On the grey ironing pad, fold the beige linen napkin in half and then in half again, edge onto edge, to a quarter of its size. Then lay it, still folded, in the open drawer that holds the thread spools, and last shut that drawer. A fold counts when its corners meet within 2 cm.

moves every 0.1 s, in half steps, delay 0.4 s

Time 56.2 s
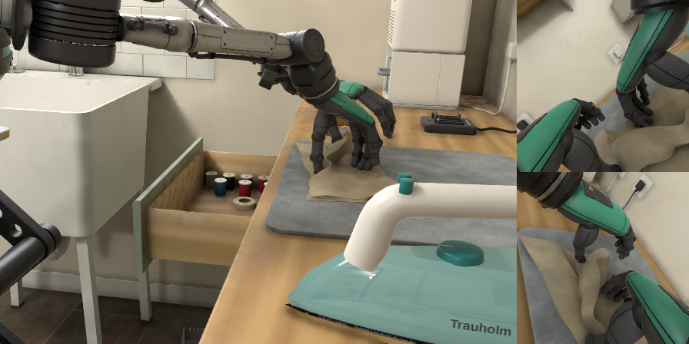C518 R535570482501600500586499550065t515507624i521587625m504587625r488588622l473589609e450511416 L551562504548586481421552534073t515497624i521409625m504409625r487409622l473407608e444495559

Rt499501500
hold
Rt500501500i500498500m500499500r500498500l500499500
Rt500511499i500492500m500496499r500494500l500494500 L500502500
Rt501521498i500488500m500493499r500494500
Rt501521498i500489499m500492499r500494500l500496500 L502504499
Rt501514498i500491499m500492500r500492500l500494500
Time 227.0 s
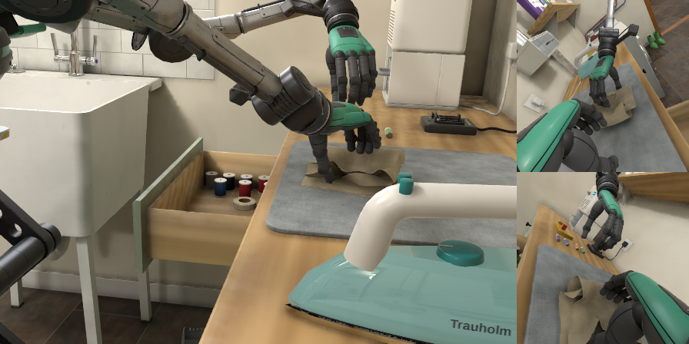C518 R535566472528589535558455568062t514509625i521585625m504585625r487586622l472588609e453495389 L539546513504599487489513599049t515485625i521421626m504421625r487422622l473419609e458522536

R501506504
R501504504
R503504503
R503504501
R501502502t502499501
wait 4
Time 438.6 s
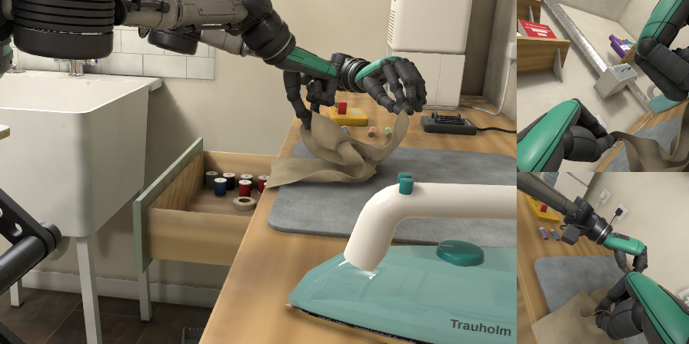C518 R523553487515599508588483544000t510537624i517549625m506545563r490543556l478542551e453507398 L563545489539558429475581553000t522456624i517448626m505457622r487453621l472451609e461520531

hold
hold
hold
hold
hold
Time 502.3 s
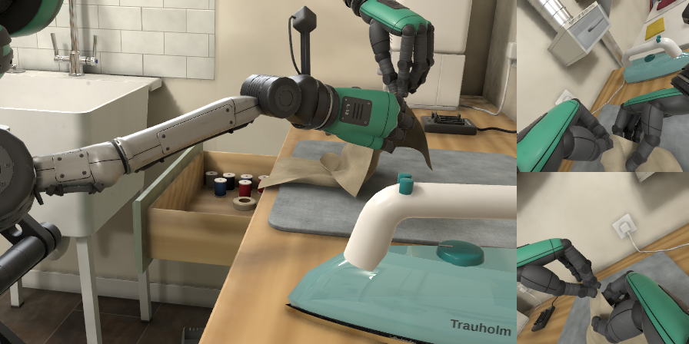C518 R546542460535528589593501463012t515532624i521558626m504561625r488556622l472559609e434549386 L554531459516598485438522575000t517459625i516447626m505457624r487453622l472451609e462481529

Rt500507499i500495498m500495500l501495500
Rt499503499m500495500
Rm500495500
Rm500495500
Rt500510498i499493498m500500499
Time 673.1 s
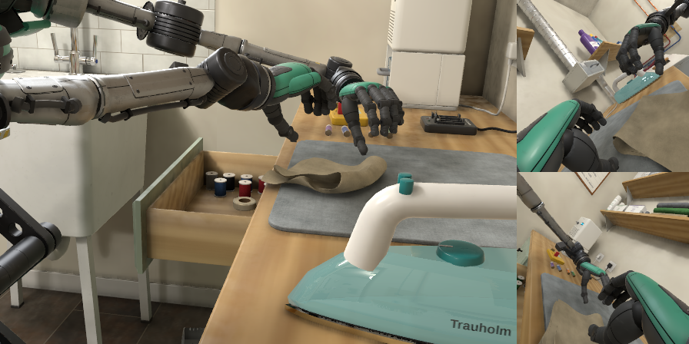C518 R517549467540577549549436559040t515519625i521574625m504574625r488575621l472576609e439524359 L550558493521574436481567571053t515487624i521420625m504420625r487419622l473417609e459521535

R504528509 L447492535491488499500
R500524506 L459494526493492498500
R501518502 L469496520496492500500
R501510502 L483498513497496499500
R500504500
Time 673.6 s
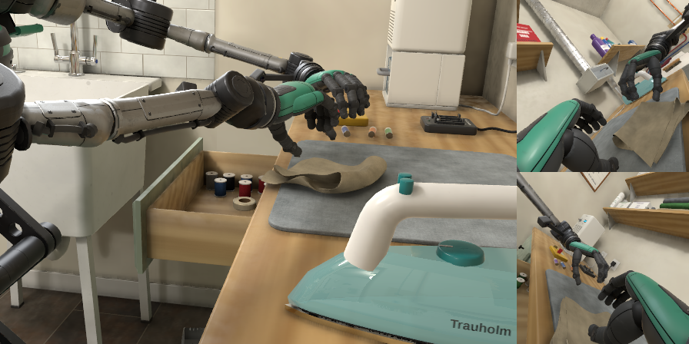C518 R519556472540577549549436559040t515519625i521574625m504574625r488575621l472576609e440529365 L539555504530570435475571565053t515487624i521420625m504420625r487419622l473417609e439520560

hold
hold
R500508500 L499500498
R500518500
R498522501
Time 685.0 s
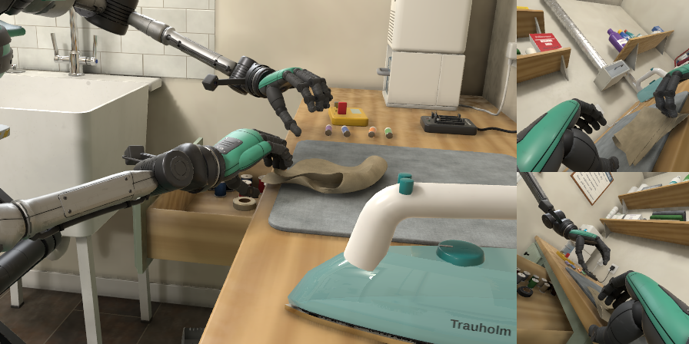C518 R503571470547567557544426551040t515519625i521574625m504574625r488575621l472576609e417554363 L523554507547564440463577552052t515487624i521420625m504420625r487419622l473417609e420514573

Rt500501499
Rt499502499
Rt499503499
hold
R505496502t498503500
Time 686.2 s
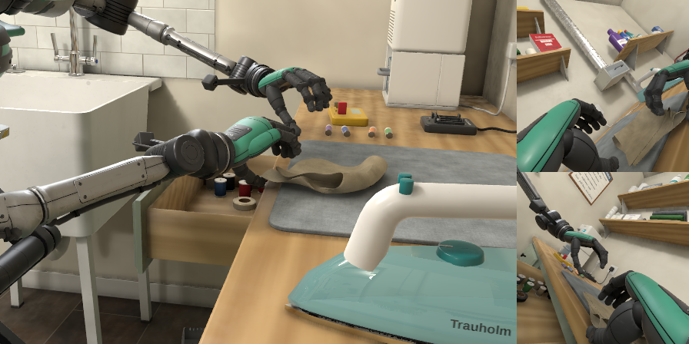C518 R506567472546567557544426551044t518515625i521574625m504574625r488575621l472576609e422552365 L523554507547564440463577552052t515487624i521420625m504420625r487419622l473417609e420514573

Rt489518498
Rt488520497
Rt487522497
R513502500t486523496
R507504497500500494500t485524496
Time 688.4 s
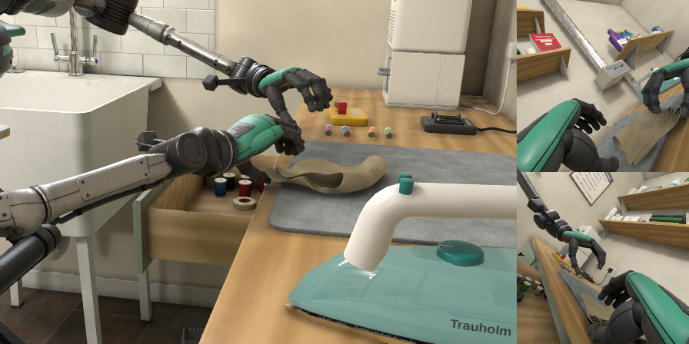C518 R507566471548567557543425551039t515520624i521574625m504574625r488575621l472576609e422552365 L523554507547564440463577552052t515487624i521420625m504420625r487419622l473417609e420514573

R511498502
R508498504
hold
R500500500
hold
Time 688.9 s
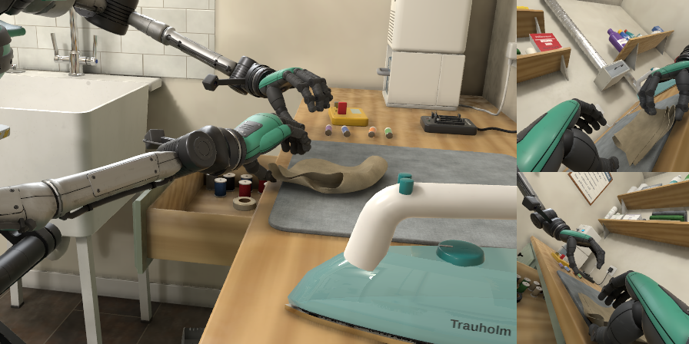C518 R510566472547567557543426551039t515520624i521574625m504574625r488575621l472576609e425550365 L523555507547564440463577552052t515487624i521420625m504420625r487419622l473417609e420514573

Rt500501500i500499500m500499500
Rt500505500i500495500m500495500r500495500l500496500
R497500499i500495500m500495500
R497502497t500505500i500494500m500495500r500496500l500496500
Rt500504500i500494500m500495500r500496500l500495500
R497500497t500504500i500494500m500495500r500496500l500495500
R497500497t500504500i500494500m500494500r500496500l500495500
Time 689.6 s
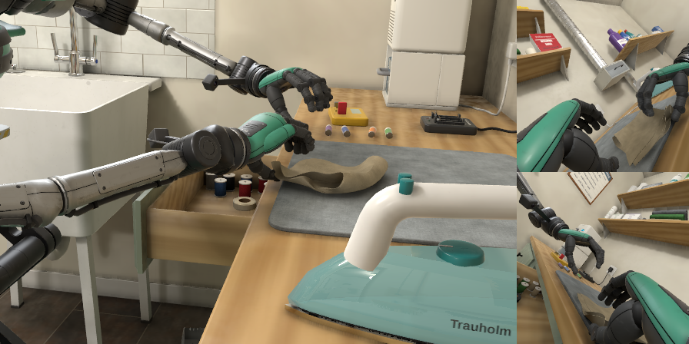C518 R511566472547567557543426551036t515521624i521573626m504572625r488573621l472575609e426549366 L523554507547564440463577552052t515487624i521420625m504420625r487419622l473417609e420514573

R499500496t500504500i500494500m500494500r500496500l500495500
R499500496t500504500i500494500m500494500r500496500l500495500
R497502497t500504500i500494500m500494500r500496500l500494500
R497504497t500505500i500494500m500494500r500496500l500494500
R497502497t500505500i500494500m500494500r500496500l500494500
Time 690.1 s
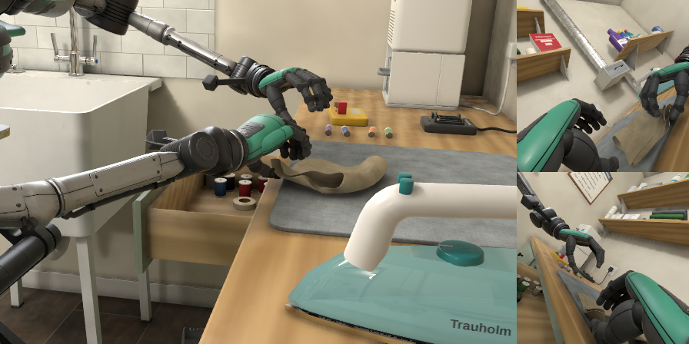C518 R510566471547567557543426551022t515528624i521564626m504565626r488567621l472568609e425549365 L523554507547564440463577552052t515487624i521420625m504420625r487419622l473417609e420514573

R497502497t499505500i500493500m500494500r500496500l500494500
R497504497t499505500i500493499m500494500r500496500l500494500
R497504497t500506500i500494498m500494499r500495500l501494500
R497504497t500505499i500497499m501496498r500495500l501494500
R497504497t501513496i499493498m501494497r500491500
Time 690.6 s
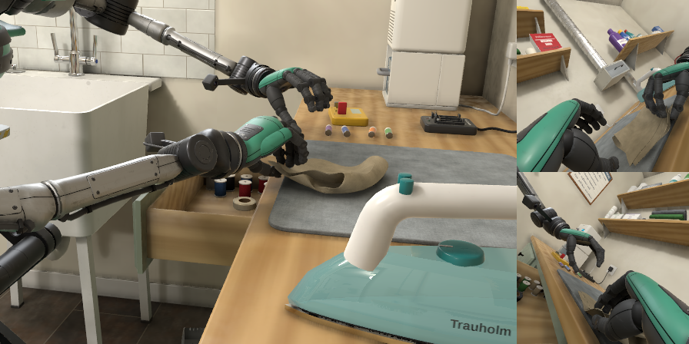C518 R509567471547567557543426551004t516535625i521554626m504554626r488560621l472558609e425550364 L523554507547564440463577552052t515487624i521420625m504420625r487419622l473417609e420514573

R499504496t502521493i499489496m501492496
Rt502526490i498486494m501490495
hold
hold
hold
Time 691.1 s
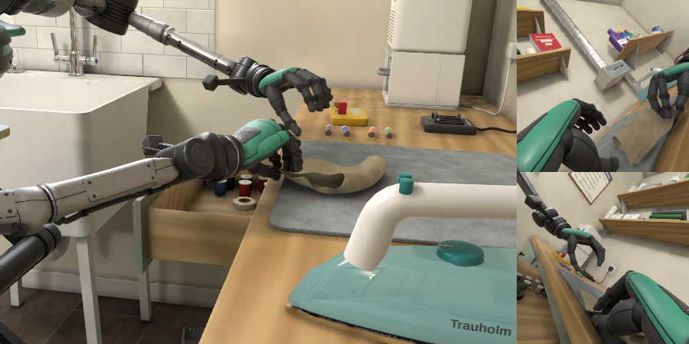C518 R509568470547567557543426551001t515535626i521551626m504552627r488552622l473549610e424550364 L523554507547564440463577552052t515487624i521420625m504420625r487419622l473417609e420514573

hold
R492500495
R484498491498498501500
R479496489498496501500
R478494487501494502500
R479496484501494502500
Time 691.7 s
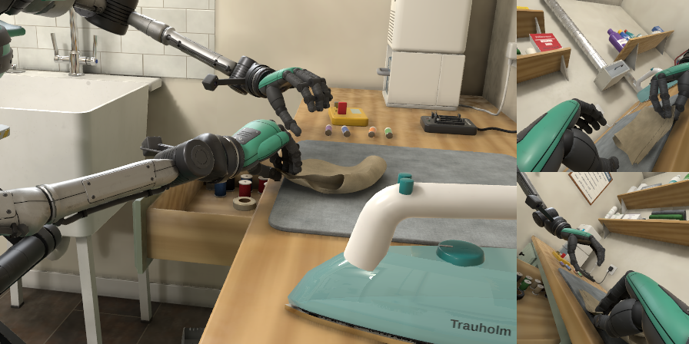C518 R509568470547567558543426551001t513535626i517550625m504551627r487549622l473549610e424550364 L523554507547564440463577552052t515487624i521420625m504420625r487419622l473417609e420514573

R483496483500494500500
R485498482500492500500
R486498480500490500500
R488498479500488500500
R489500476501490502500
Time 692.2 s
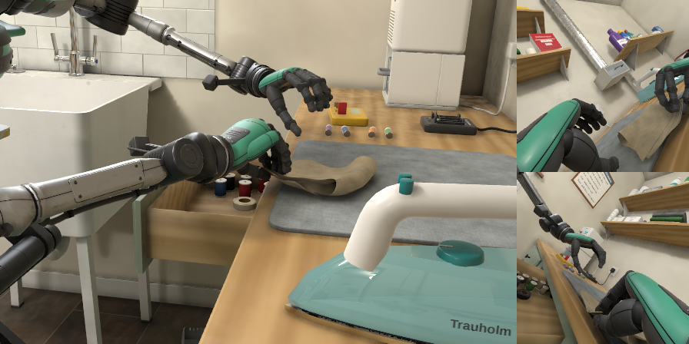C518 R504567467545567559542426553000t513535625i517550625m504551627r487549622l473548610e422548358 L523554507547564440463577552052t515487624i521420625m504420625r487419622l473417609e420514573

R490500478501490502500
R491498482500492500500
R496498489
R498500494498498501500
hold
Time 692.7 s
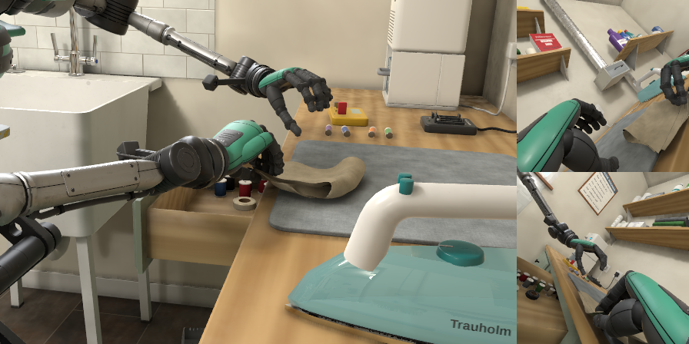C518 R500567462540567562537426556000t513535625i517550625m504551627r487548622l473548610e424539351 L523554507547564440463577552052t515487624i521420625m504420625r487419622l473417609e420514573

hold
hold
hold
R493500498 L501500487500512500500
R488500496500498500500 L503502475500522500500
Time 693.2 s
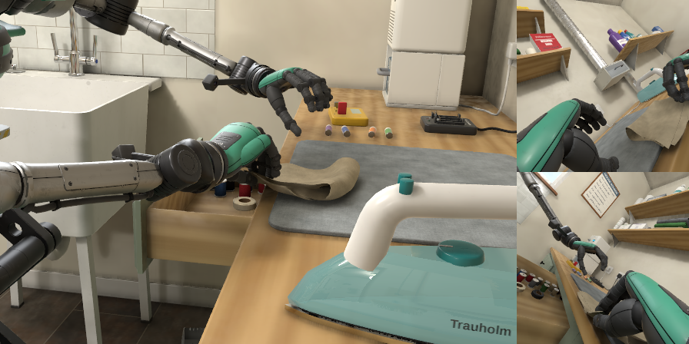C518 R499567459537568563535426558000t513535625i517550625m504551627r487548622l473548610e425534348 L523554507547564440463577552052t515487624i521420625m504420625r487419622l473417609e420514573

R487500494 L508504469502526499500
R487500494 L510504469503526501500
R485502493500498500500 L509504467503528501500
R485500493 L509502467503528501500
R485500493500498500500 L509502467503528501500
R485500493 L509502467503528501500
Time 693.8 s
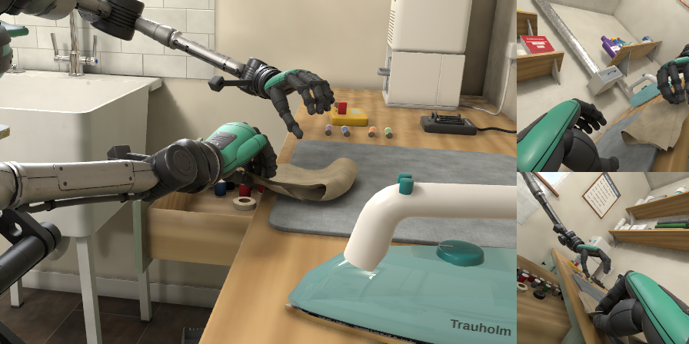C518 R497567458537568564535426558000t513535625i517550625m504551627r487548622l473548610e424534347 L524555502540564435470577557052t515487624i521420625m504420625r487419622l473417609e425517570

R485500493500498500500 L508502465503528501500
R485500495 L508502465502528499500
R485500495500498500500 L508502469502526499500
R487500494 L507502474503522501500
R492498496500498500500 L504500483501514502500
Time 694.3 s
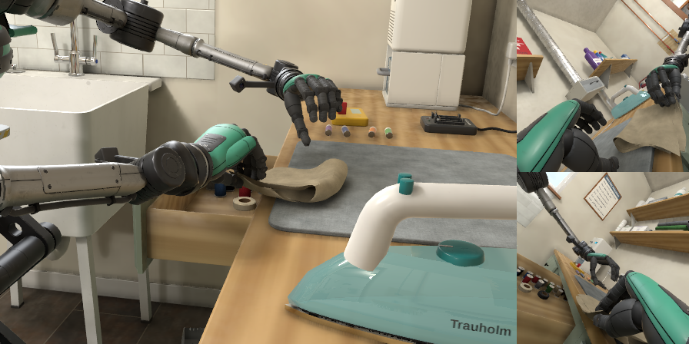C518 R493567456536568564534426559000t513535625i517550625m504550626r487548622l473548610e421534345 L526556494522566428484575564052t515487624i521420625m504420625r487419622l473417609e437522561

hold
hold
hold
R500500500
L502502493t500495500i500505500m500505500r500505500l500505500
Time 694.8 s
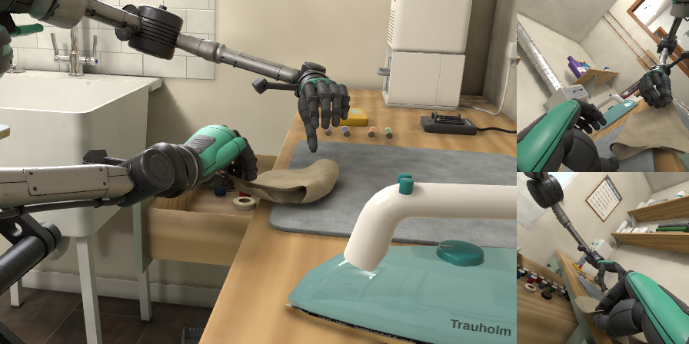C518 R490567455535568565533426559000t513535625i517550625m504550626r487548622l473548610e419533343 L527557486506567426497574567052t515487624i521420625m504420625r487419622l473417609e448525550

L506504483496500500500
L507508474493500498500t500498500i500501500m500501500l500504500
L508508471491498499500t500492499i500503500m500501500
L510508469491498499500t500498500i500501500
L510508469491500499500t500491499i500506500m500504500
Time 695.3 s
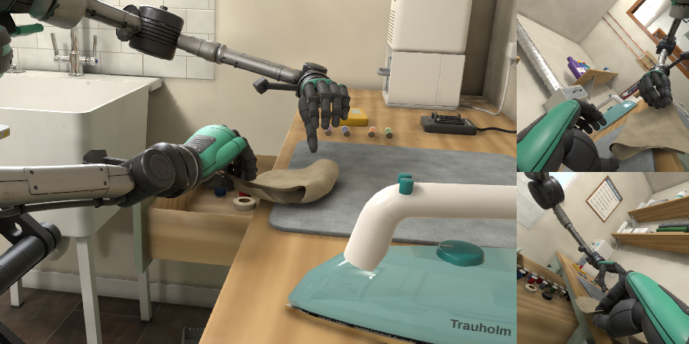C518 R490567455535568565533426559000t513535625i517550625m504550626r487548622l473548610e419533343 L527557486506567426497574567050t515486625i521421625m504421625r487420622l473418609e448525549

L508508469494500500500t500503500i501500500m500501500
L505508468494500500500i500499500
L503506469
L501504468
L498502467
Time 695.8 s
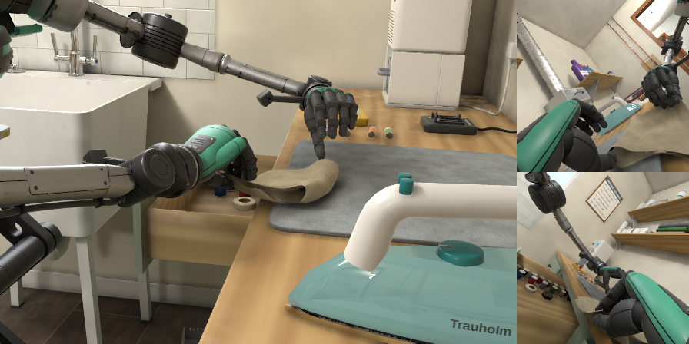C518 R490567455535568565533426559000t513535625i517550625m504550626r487548622l473548610e419533343 L530559478507562421498579562038t515478624i521426625m504425625r487424622l473422609e451528543

L496502467
L495502470
L496502474
L497500480
hold
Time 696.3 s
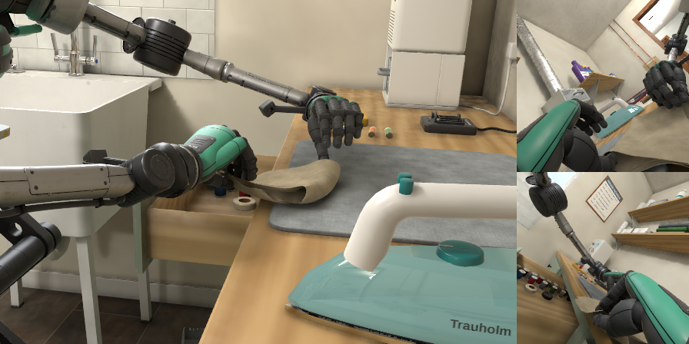C518 R490567455535568565533426559000t513535625i517550625m504550626r487548622l473548610e419533343 L531560470506559420498580559041t515482624i521425625m504425625r487424622l473422609e453530539

hold
hold
hold
hold
L499502503t500498500i500502500m500503500r500503500l500502500
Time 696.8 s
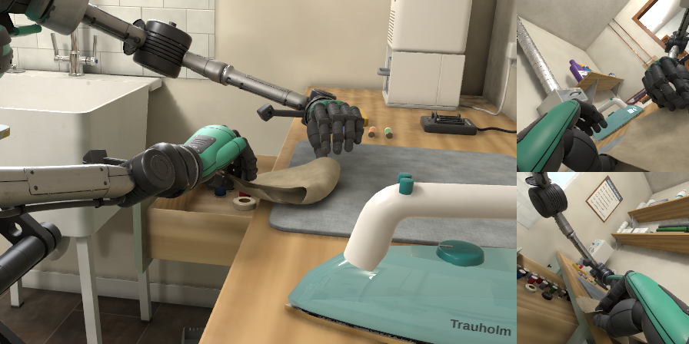C518 R490567455535568565533426559000t513535625i517550625m504550626r487548622l473548610e419533343 L530561464506560420498580560042t515482624i521425625m504425625r487424622l473422609e453531538

Lt500495500i500504500m500505500r500506500l500505500
L500502504i500504500
L500502504t500496500i500504500m500505500r500506500l500505500
L500504504t500497500i500504500m500505500r500506500l500505500
Lt500497500i500504500m500505500r500506500l500505500
L499502503t500497500i500504500m500505500r500506500l500505500
L500502504t500496500i500504500m500505500r500506500l500505500
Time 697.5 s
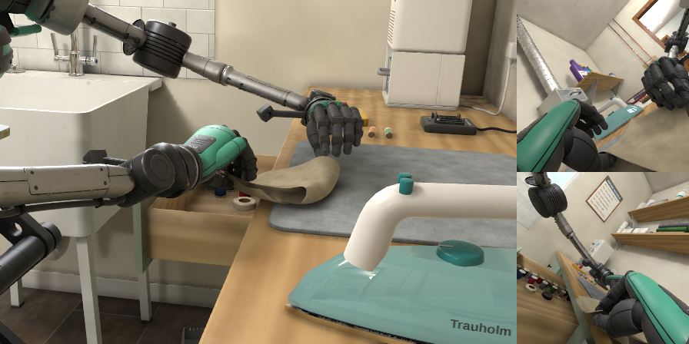C518 R490567455535568565533426559000t513535625i517550625m504550626r487548622l473548610e419533343 L530561465506559420498580559033t515477624i521429625m504430625r487430622l473427609e453531538

L500504504t500496500i500504500m500505500r500506500l500505500
L499504503t500496500i500504500m500505500r500506500l500505500
L499504503t500496500i500505500m500505500r500506500l500505500
L500504504t500496500i500505500m500505500r500506500l500505500
L500504504t500496500i500505500m500505500r500506500l500506500
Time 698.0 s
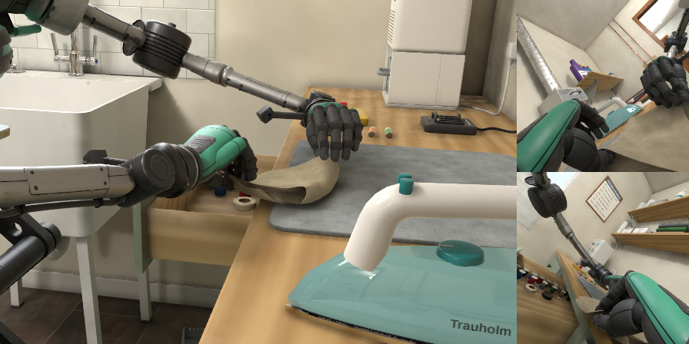C518 R490567455535568565533426559000t513535625i517550625m504550626r487548622l473548610e419533343 L530562466506559420498580559021t515473624i521436625m504438625r487439622l472435609e453532538

L500504504t499496500i500505500m500505500r500506499l500506500
L500504504t499496500i500505500m500505500r500505499l500506500
L499504503t500495500i500505500m500505500l500506500
Lt500495500i500505500m500505500l500505500
L500500500t500495500i500506499
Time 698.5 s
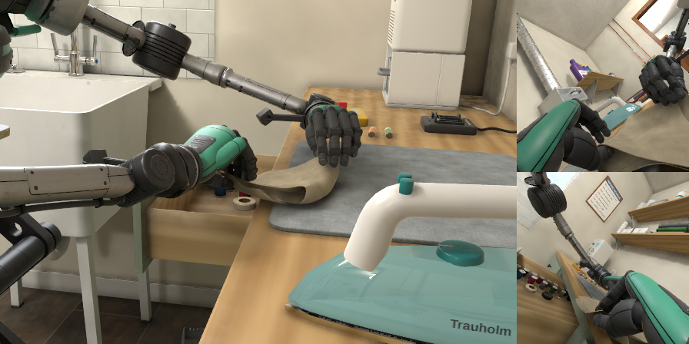C518 R490567455535568565533426559000t513535625i517550625m504550626r487548622l473548610e419533343 L530563467506559420498580559007t516467624i521443625m504446625r487449622l472443609e453532537

Lt500494499i500506498
Lt500492500
L500500500t501492497m500504498
Lt502484494i499509497m500506497
Lt503477490i498514494m501508495
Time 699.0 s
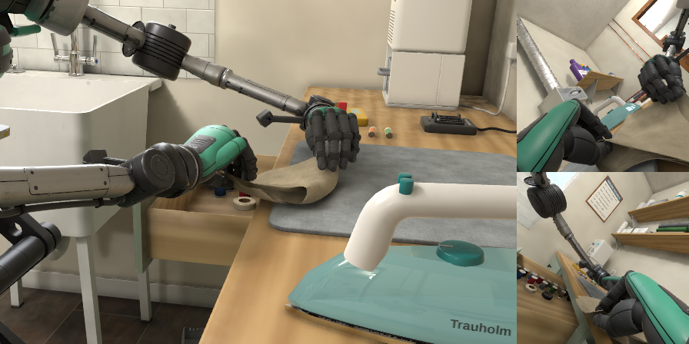C518 R490567455535568565533426559000t513535625i517550625m504550626r487548622l473548610e419533343 L530564467506559420498580559000t515463625i521449626m504451626r487453621l472451610e453532537

Lt503476490
Lm501508496
hold
hold
hold
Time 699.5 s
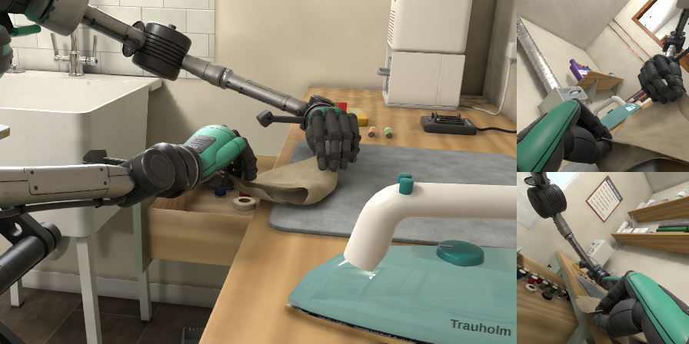C518 R490567455535568565533426559000t513535625i517550625m504550626r487548622l473548610e419533343 L530564467506559420498580559000t514462625i520450625m503451626r487453621l472451610e453532537

hold
L502500499
L506500500
L508500499
L507498497
hold
L502500499
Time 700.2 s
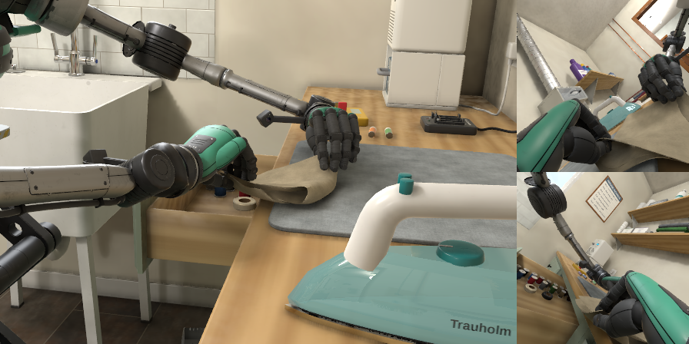C518 R490567455535568565533426559000t513535625i517550625m504550626r487548622l473548610e419533343 L530564467506559420498580559000t513462625i518449625m503451626r487453621l472451610e453532537

hold
hold
L496498501
L492498501
L490500502
L492500501
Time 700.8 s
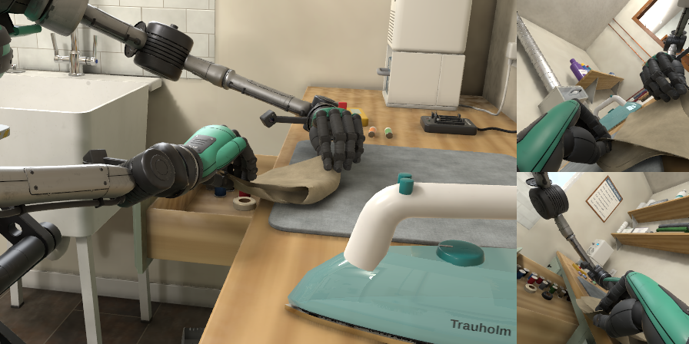C518 R490567455535568565533426559000t513535625i517550625m504550626r487548622l473548610e419533343 L532564467506559420498580559000t513462625i518449625m503451626r487453621l472451610e454532535

L494500500
hold
hold
hold
hold
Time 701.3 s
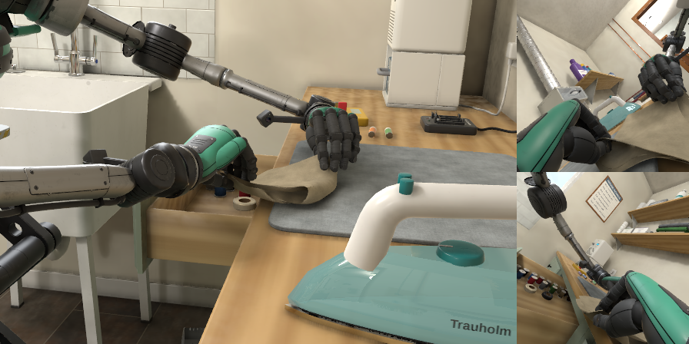C518 R490567455535568565533426559000t513535625i517550625m504550626r487548622l473548610e419533343 L530564467506559420498580559000t513462625i518449625m503451626r487453621l472451610e453532537

L499496498t503480492i502511496m502505497r500498501l500498500
L501494497t502495497i503498500m501493499r499488502l498489501
L501494497t501512499i502484501m500482500r498478501l499477501
L500494496t501518500i500480501m500479501r500478500l501477500
L499494496t500519501i500481500m501486500r501486499l502486499
L499494496t500509500i500490499m501492499r502494499l501494499
L499494498m500496499
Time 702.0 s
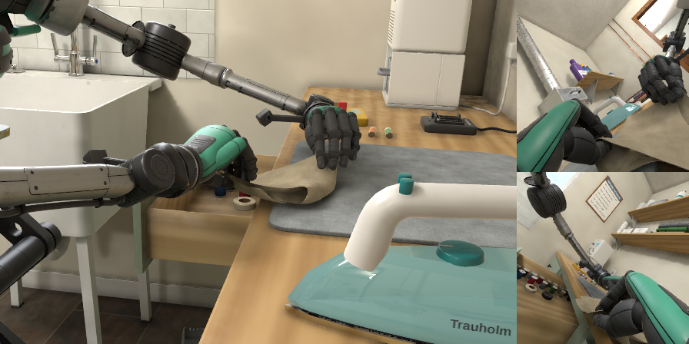C518 R490567455535568565533426559000t513535625i517550625m504550626r487548622l473548610e419533343 L530563467506559420498580559000t514461624i521447626m504448625r486445623l471444610e453532538

L500494496
L500494496
L500494496i500501500
L499494496
L499494496
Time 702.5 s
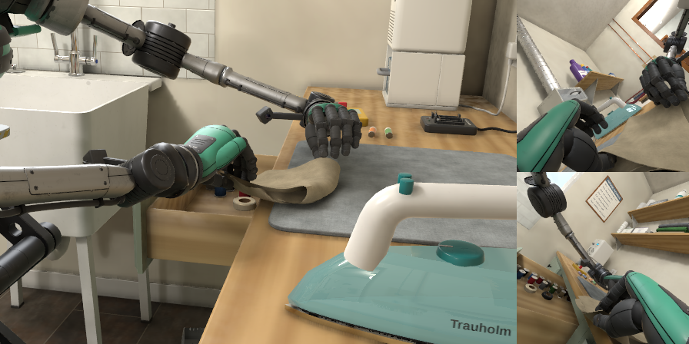C518 R490567455535568565533426559000t513535625i517550625m504550626r487548622l473548610e419533343 L530562466506560420498580560037t515479624i521427625m504427625r488427622l472425610e453532538

L499496496
L500494500
L499496515
L500498534
L500500545
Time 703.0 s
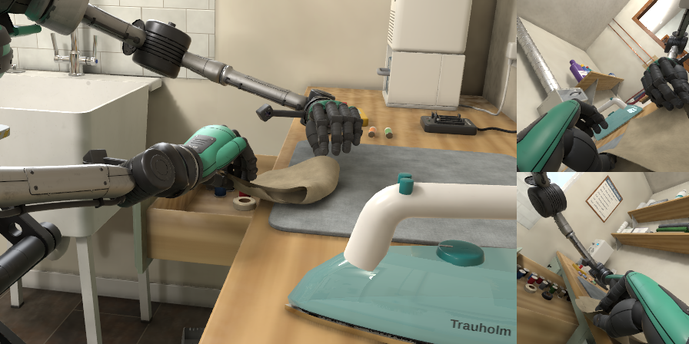C518 R490567455535568565533426559000t513535625i517550625m504550626r487548622l473548610e419533343 L530561465506560420498580560037t515479624i521427625m504427625r488427622l472424610e453531538

L502500544
L502500529
hold
hold
hold
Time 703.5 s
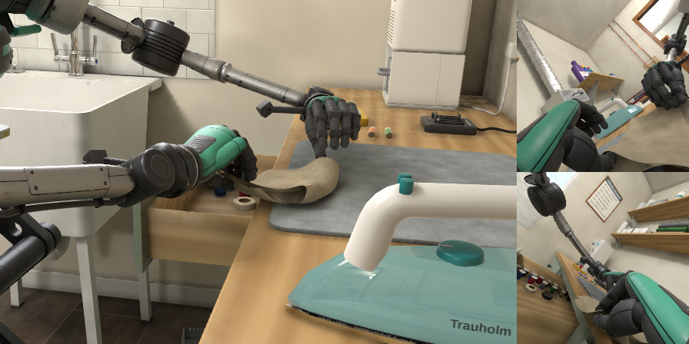C518 R490567455535568565533426559000t513535625i517550625m504550626r487548622l473548610e419533343 L530560472507559420498580559037t515479624i521427625m504427625r488427622l472424610e452531540

L500504496
L501510491
L501512487
L501510485
L501506485
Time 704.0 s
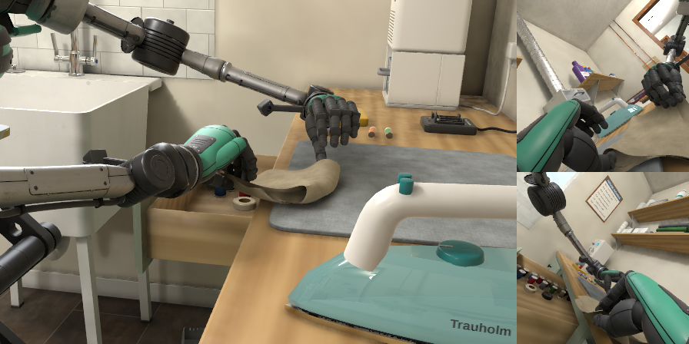C518 R490567455535568565533426559000t513535625i517550625m504550626r487548622l473548610e419533343 L530560474506559420498580559037t515479624i521427625m504427625r488427622l472424610e452530541

L500504483
L500502483
L498500484
L498500490
L499500496
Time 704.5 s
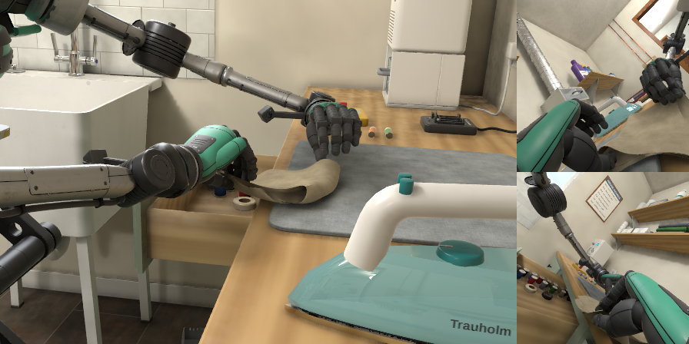C518 R490567455535568565533426559000t513535625i517550625m504550626r487548622l473548610e419533343 L530563470506559420498580559037t515479624i521427625m504427625r488427622l472424610e453532538

hold
hold
L498498494
L498498488e503494501
L496498484
L497498486
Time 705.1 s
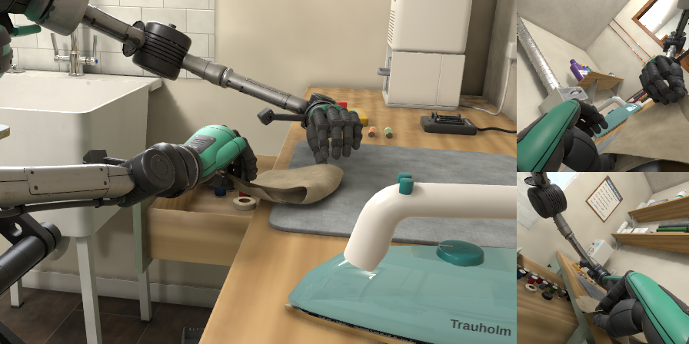C518 R490567455535568565533426559000t513535625i517550625m504550626r487548622l473548610e419533343 L530563468506560420498580560037t515479624i521427625m504427625r488427622l472424610e453532537

L496498491
hold
hold
hold
hold
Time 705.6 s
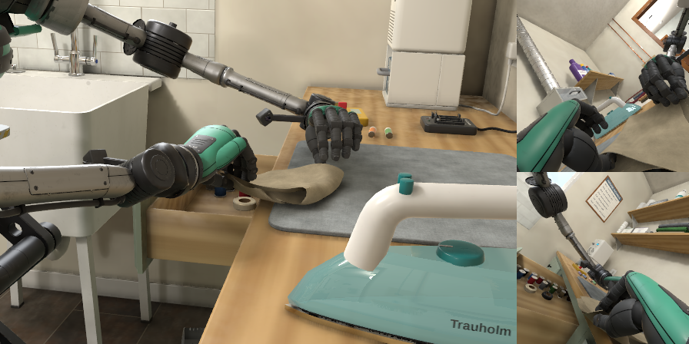C518 R490567455535568565533426559000t513535625i517550625m504550626r487548622l473548610e419533343 L530563465506560420498580560037t515479624i521427625m504427625r488427622l472424610e453531537

L499500503t500496500i500505500m500505500r500505500l500504500
hold
L500500504t500496500i500505500m500505500r500505500l500504500
Lt500497500i500505500m500505500r500505500l500505500
L500500504t500497500i500505500m500505500r500505500l500505500
L500500504t500497500i500506500m500505500r500505500l500506500
L500500504t500496500i500506500m500505500r500505500l500506500
L500500504t500496500i500506500m500505500r500505500l500506500
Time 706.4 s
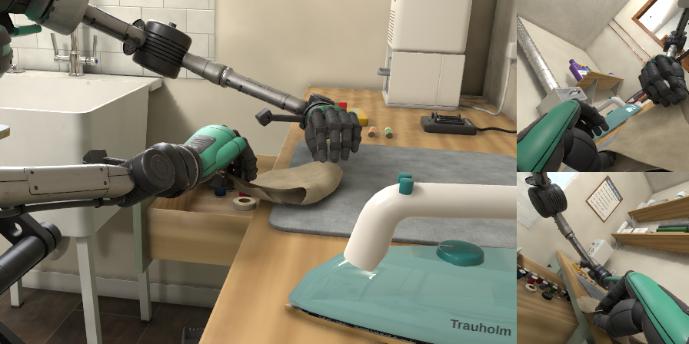C518 R490567455535568565533426559000t513535625i517550625m504550626r487548622l473548610e419533343 L530563465506559420498580559029t515476624i521432625m504432625r488432622l472428610e453532538

L500502504t500496500i500506500m500505500r500505500l501507500
L499504503t500496500i500506500m500505500r500505500l501507500
L499506503t500496500i500506500m500505500r500505500l500507499
L500506504t500496500i500506499m500505500r500505500l500506499
L500504504t500496500i500507498m500505500r500505500l500506500
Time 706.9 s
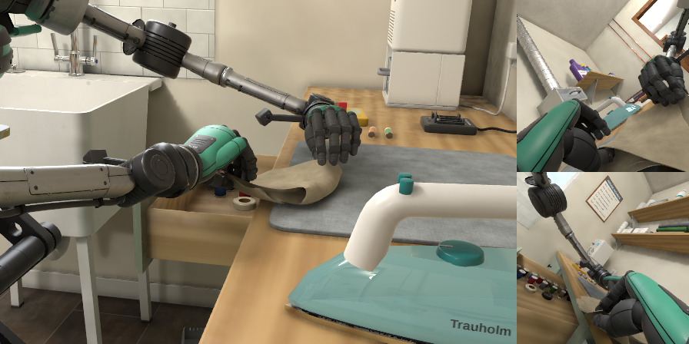C518 R490567455535568565533426559000t513535625i517550625m504550626r487548622l473548610e419533343 L530563466506559420498580559017t515471624i521440626m504439625r488439622l472437610e453531538

L499504503t499496500m500505500r500505500l500505500
Lt500495500m500506500r500505500
Lt500493499
Lt500495500i499502500m500502499
Lt501489496i499505498m501505497
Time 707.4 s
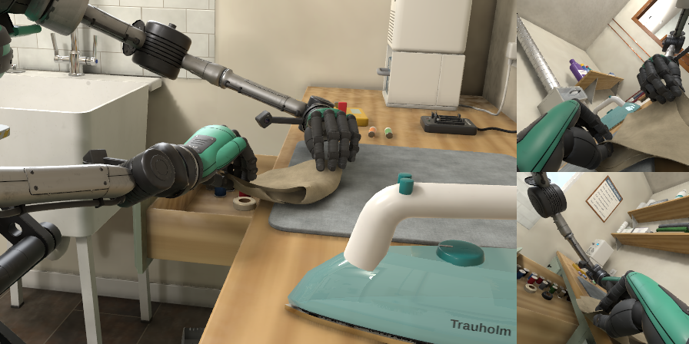C518 R490567455535568565533426559000t513535625i517550625m504550626r487548622l473548610e419533343 L530565467506559420498580559002t516465624i521450625m504447626r488447622l472447609e453532538

Lt502481493i498510496m501507496
Lt502475490i498512495m501509496
hold
hold
hold
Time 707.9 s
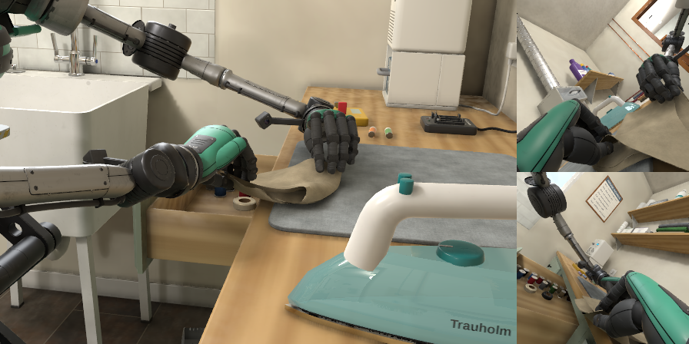C518 R490567455535568565533426559000t513535625i517550625m504550626r487548622l473548610e419533343 L529565467506559420498580559000t515465626i521450625m504450627r488453622l472451609e453532538

hold
hold
hold
hold
hold
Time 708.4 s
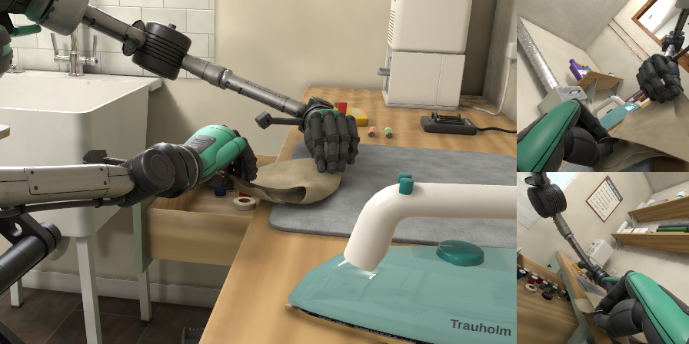C518 R490567455535568565533426559000t513535625i517550625m504550626r487548622l473548610e419533343 L529565467506559420498580559000t514465625i519452625m504450627r488453622l472451609e453532538

hold
hold
hold
hold
L503500501
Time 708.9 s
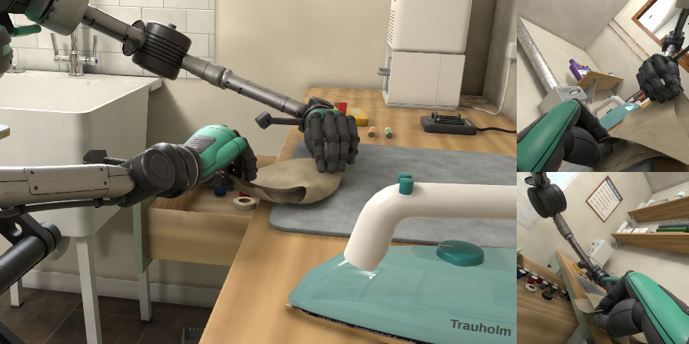C518 R490567455535568565533426559000t513535625i517550625m504550626r487548622l473548610e419533343 L529565467506560420498580560000t514465625i519452625m504451627r488453622l472451609e453532538

L505500502
L507498502
L506498500
hold
hold
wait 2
